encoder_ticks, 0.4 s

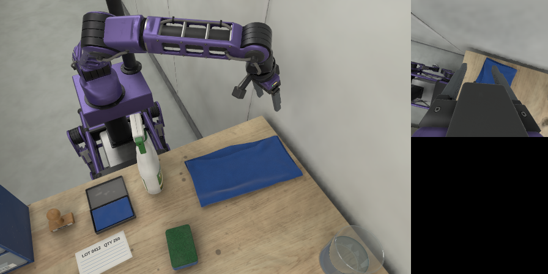R joints -4 45 62 66 -23 74 -46, 476 421 169, -7 37 -92, 98 19 0, 60. Torso joints 45. Camera 915 10 751, -54 26 -80, 43 90 0
2008,2558,2754,2794,1789,2885,1521,60,45

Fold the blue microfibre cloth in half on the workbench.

2007,2557,2755,2792,1791,2889,1520,60,45
